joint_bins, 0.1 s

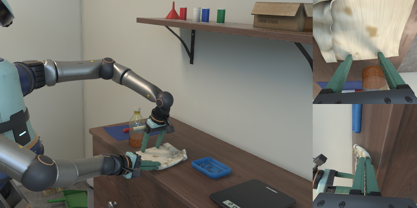R joints 62 0 -99 71 -21 -26 6, 523 218 17, 61 74 -28, -21 -19 -96, 2. L joints 93 45 -111 72 -87 91 -16, 467 380 15, -25 22 -94, -66 -75 0, 62. Torso joints 306. Camera 727 -935 581, -17 95 -28, 98 19 3

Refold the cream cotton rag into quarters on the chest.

128 128 128 129 128 128 128 0 131 129 128 131 127 130 125 197 128
